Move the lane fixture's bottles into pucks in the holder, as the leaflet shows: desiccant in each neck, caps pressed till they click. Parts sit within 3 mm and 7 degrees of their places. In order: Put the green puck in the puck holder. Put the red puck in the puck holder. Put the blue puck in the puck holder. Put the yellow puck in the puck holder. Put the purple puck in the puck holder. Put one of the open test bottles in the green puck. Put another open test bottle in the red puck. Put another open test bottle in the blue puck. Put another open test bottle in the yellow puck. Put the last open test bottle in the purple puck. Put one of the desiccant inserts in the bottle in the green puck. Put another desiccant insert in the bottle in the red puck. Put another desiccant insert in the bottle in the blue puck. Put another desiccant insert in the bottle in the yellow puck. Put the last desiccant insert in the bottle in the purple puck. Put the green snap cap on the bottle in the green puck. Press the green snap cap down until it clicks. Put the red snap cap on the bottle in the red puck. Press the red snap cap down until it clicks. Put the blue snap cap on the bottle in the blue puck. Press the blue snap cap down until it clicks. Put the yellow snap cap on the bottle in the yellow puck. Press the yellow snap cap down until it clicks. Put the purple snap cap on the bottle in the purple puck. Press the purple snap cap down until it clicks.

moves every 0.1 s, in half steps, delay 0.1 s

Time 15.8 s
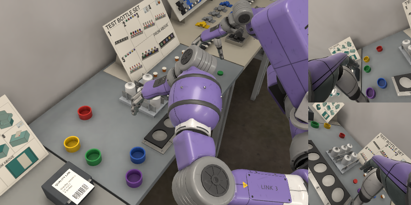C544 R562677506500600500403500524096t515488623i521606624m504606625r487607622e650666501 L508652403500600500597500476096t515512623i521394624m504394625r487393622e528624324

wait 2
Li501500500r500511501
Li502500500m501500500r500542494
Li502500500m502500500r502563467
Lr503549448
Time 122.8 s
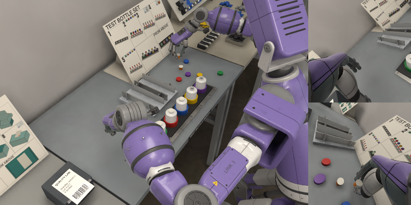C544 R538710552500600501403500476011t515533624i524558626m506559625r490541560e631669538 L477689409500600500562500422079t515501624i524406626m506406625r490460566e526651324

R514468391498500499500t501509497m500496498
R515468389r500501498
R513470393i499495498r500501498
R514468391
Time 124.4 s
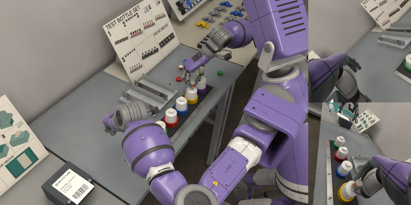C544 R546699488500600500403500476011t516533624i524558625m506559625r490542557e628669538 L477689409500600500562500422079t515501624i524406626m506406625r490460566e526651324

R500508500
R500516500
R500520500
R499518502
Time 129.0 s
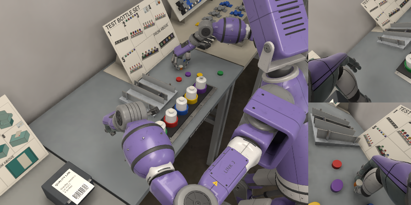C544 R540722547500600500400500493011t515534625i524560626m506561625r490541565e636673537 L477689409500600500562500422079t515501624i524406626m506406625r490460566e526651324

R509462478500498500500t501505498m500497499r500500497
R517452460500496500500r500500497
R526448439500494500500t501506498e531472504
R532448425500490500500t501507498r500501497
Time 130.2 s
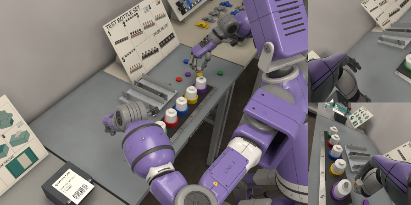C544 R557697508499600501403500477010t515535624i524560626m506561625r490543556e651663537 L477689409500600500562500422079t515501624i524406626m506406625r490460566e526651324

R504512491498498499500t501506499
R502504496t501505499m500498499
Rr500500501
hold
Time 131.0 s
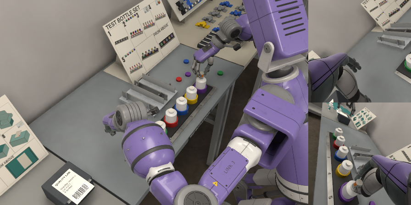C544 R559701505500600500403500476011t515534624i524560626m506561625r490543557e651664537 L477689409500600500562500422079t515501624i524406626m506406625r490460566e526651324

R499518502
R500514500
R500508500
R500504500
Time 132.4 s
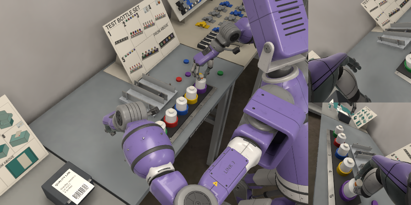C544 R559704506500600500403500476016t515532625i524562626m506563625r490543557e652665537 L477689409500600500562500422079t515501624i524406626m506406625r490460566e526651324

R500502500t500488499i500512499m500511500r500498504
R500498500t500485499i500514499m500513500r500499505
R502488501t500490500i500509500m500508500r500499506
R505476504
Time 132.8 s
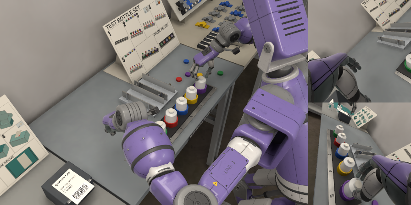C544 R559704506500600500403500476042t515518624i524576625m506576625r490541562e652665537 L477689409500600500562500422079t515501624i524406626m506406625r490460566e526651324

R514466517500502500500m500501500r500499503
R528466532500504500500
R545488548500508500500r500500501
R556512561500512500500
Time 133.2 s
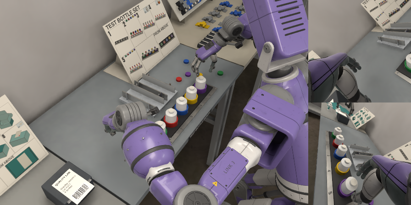C544 R563698510500600500402500478046t515516624i524577626m506577625r490540566e660660535 L477689409500600500562500422079t515501624i524406626m506406625r490460566e526651324

R562532568500516500500
R562542568501518498500
R559548565501518498500
R556550561500518500500
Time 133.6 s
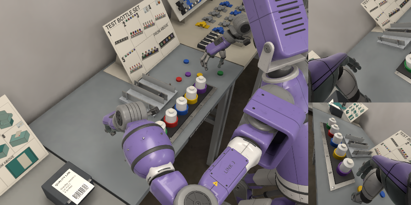C544 R576705525500600500400500490046t515516624i524577626m506577625r490540566e675651528 L477689409500600500562500422079t515501624i524406626m506406625r490460566e526651324

R554554558500516500500
R543554547500512500500
R527546529500508500500
R513532514
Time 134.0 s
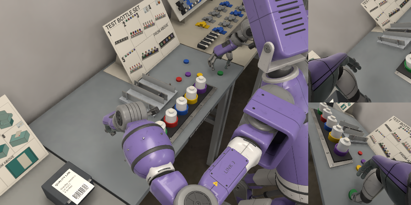C544 R586717536500600500400500501046t515516624i524577626m506577625r490540566e680647524 L477689409500600500562500422079t515501624i524406626m506406625r490460566e526651324

R504516506501502498500
R502506501
hold
hold
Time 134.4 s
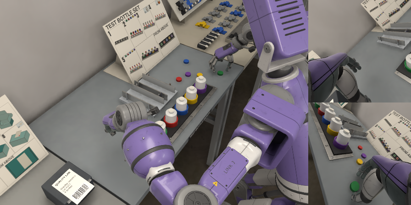C544 R587720537501600500400501502046t515516624i524577626m506577625r490540566e680647524 L477689409500600500562500422079t515501624i524406626m506406625r490460566e526651324

R501516498t500506500i500494500m500495500
R501528498501500503500t500512500i500488500m500489500
R500522500t500512500i500487500m500488500
Rt500511500i500487500m500488500
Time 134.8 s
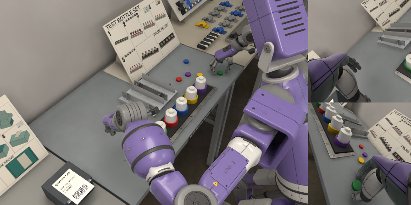C544 R587723537500600500400500502030t515524625i524568626m506570625r490540566e679648525 L477689409500600500562500422079t515501624i524406626m506406625r490460566e526651324

Rt500511500i500494500m500489500
Rt501501499i499498499m500500499
Rt501509497i499496498m500498498r500500499
Rt502516494i498492497m499495496r500500497
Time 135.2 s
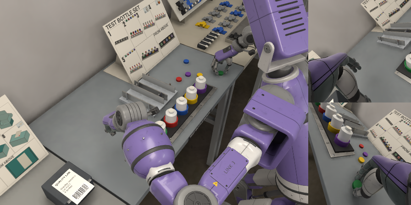C544 R587723537500600501400500502022t515526625i524563626m507564626r490540566e679648525 L477689409500600500562500422079t515501624i524406626m506406625r490460566e526651324

Rt502520494i498491497m499492497
R500500500i498490497r500500497
R500490500m500492497r500500497
R499476497
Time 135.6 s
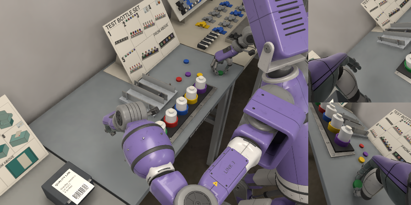C544 R587723537500600500400500502019t514528624i524562625m506563625r490540562e679648525 L477689409500600500562500422079t515501624i524406626m506406625r490460566e526651324

R493452491r500500497e509498493
R484432480
R468424462r500501497
R456430444
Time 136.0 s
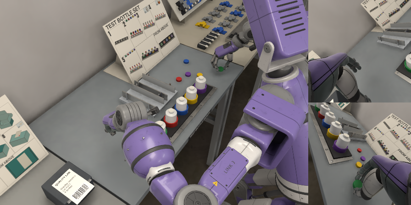C544 R585712534499600501400499502019t514528624i524562625m506563625r490540559e680647524 L477689409500600500562500422079t515501624i524406626m506406625r490460566e526651324

R446444433
R440456426r500501499
R435466418
R435476418
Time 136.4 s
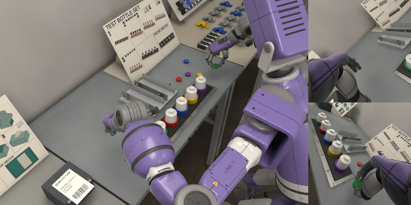C544 R573700519500600501400500502019t514528624i524562625m506563625r490542557e669655531 L477689409500600500562500422079t515501624i524406626m506406625r490460566e526651324

R433484417r500501499
R434488415e379546533
R434490415e371538523
R434492415e361534510
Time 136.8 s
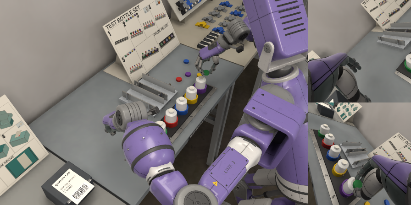C544 R559697501500600501400500502019t514528624i524562625m506563625r490543556e644665538 L477689409500600500562500422079t515501624i524406626m506406625r490460566e526651324

R434494415e359528498
R434494415
R432492414
R432492414
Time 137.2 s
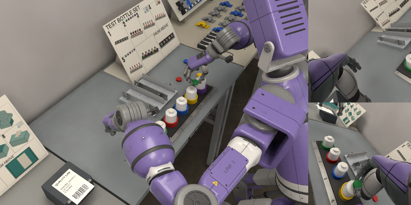C544 R545696483500600500400500502019t514528624i524562625m506563625r490543556e614670535 L477689409500600499562500422079t515501624i524406626m506406625r490460566e526651324

R434492415
R435492413e386494447
R434492415e396488443
R435492418e408490436
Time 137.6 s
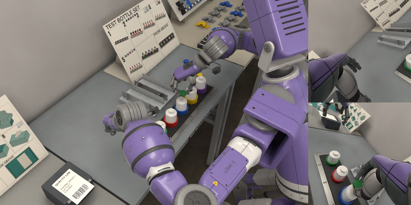C544 R531694464500600501400500502019t514528624i524562625m506563625r490543556e589669524 L477689409500600500562500422079t515501624i524406626m506406625r490460566e526651324

R434496415e413492430
R435500418e424492428
R440514422e440500433
R448526434
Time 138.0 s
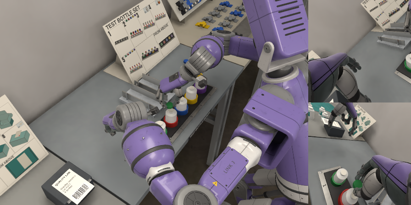C544 R517694446500600501400500502019t514528624i524562625m506563625r490543556e572667509 L477689409500600500562500422079t515501624i524406626m506406625r490460566e526651324

R467532460
R486530483
R497520497
hold
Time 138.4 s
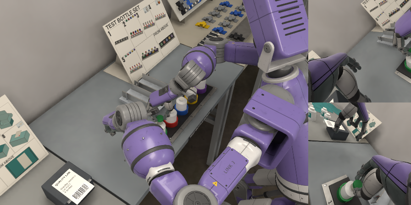C544 R511700439500600501400500502019t514528624i524562625m506563625r490543556e569670503 L477689409500600500562500422079t515501624i524406626m506406625r490460566e526651324

hold
R500500500
R500502500
R498510499
R498516499
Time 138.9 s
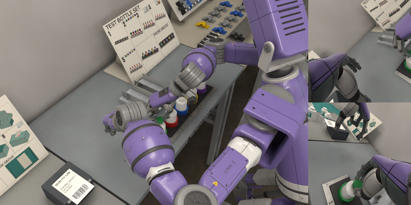C544 R511700438499600500400499502019t514528624i524562625m506563625r490543556e570671503 L477689409500600500562500422079t515501624i524406626m506406625r490460566e526651324

R498518499
R500516500
R500510500
hold
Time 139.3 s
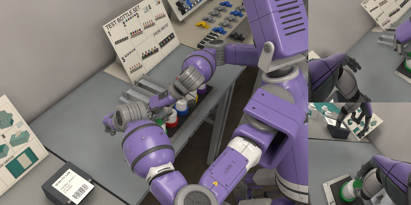C544 R510703438499600500400499502019t514529624i524562625m506563625r490543556e570672503 L477689409500600500562500422079t515501624i524406626m506406625r490460566e526651324

hold
R502500501
R502494501
R502496501
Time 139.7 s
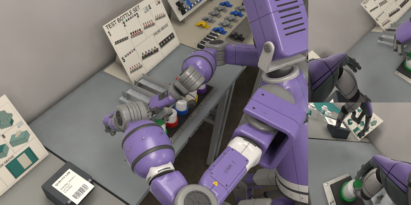C544 R511703438500600501400499502019t514529624i524562625m506563625r490543556e570672503 L477689409500600500562500422079t515501624i524406626m506406625r490460566e526651324

R503500499
R503506499
R500508500
hold
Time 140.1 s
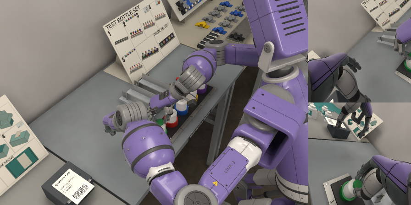C544 R511704438499600501400499502019t514528624i524562625m506563625r490543556e570673503 L477689409500600500562500422079t515501624i524406626m506406625r490460566e526651324

hold
hold
R500502500t501509498i499494499m500496499
R500504500t500501500i500499500m500499500
Rt500499500i500501500m500501500
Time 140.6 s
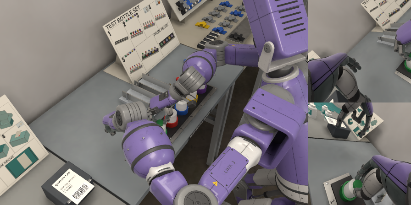C544 R511704438499600500400499502021t514527624i524562626m506564625r490543556e570673503 L477689409500600500562500422079t515501624i524406626m506406625r490460566e526651324

Rt500499500i500502500m500502500
Rt500499500i500503500m500502500
R500498500t500498500i500503500m500503500
R500484500t501492500i500510500m500508500r500499504
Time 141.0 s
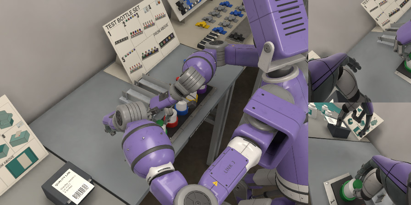C544 R511704438500600500400500502025t514526624i524566626m506566625r490543556e570673503 L477689409500600500562500422079t515501624i524406626m506406625r490460566e526651324

R498472499t501490500i500512500m500511500r500497506
R485478500t501493500r500497507
R469490502r500499505
R464502502r500500504e491490492
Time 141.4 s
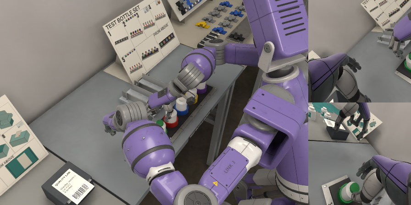C544 R508700438500600501400500502045t515517624i524577626m506577625r490540563e569671502 L477689409500600500562500422079t515501624i524406626m506406625r490460566e526651324

R471510503
R484518502
R496520500
R500524500
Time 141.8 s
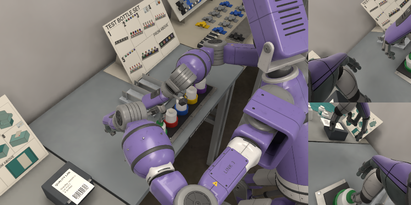C544 R504702439500600500400500502047t515515624i524577626m506577625r490540566e568670501 L477689409500600500562500422079t515501624i524406626m506406625r490460566e526651324

R500526500
R502526501
R501526503
Rt502502501
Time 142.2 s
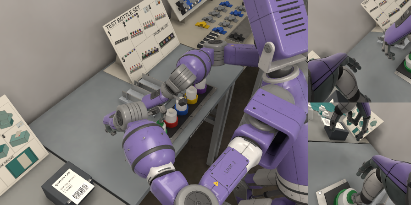C544 R504702438501600500400501502047t514515624i524577626m506577625r490540566e568671501 L478689409500600500562500422079t515501624i524406626m506406625r490460566e526651324

hold
R499522502
R499508502t502502501
R501492503
R502478505t502502501
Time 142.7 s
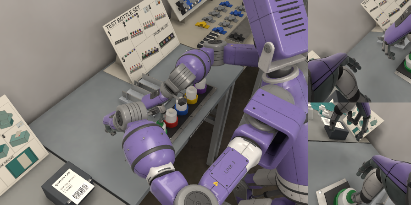C544 R504702439501600500400501502046t515517625i524577626m506577625r490540566e568670501 L477689409500600500562500422079t515501624i524406626m506406625r490460566e526651324

R506468516t501501500
R516470544t499499500
R527478575t499499499e541490561
R534494593e560498574
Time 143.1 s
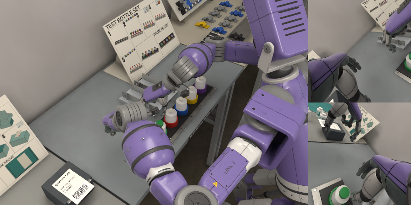C544 R507696447499600500400499502045t515517625i524577626m506577625r490540566e572668508 L477689409500600500562500422079t515501624i524406626m506406625r490460566e526651324

R539510602e574508577
R540520604
R540522604
R538522603
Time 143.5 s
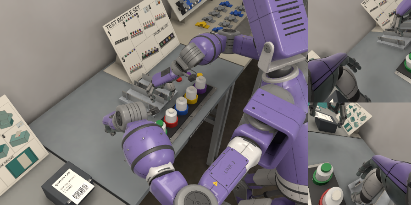C544 R515699469499600500400499502046t515517624i524577626m506577625r490540566e589671524 L477689409500600500562500422079t515501624i524406626m506406625r490460566e526651324

R538524605
R537522601
R537520601e589496536
R539522602499500497500e589492531
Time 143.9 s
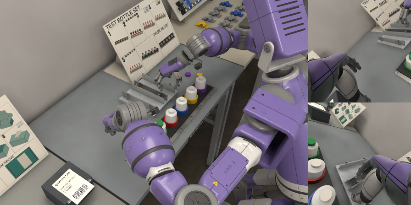C544 R523704492499600500400499502046t515517624i524577626m506577625r490540566e609672533 L477689409500600500562500422079t515501624i524406626m506406625r490460566e526651324

R538522603e587494524
R538526603e580496517
R537528601e578496512
R533540590e563500505
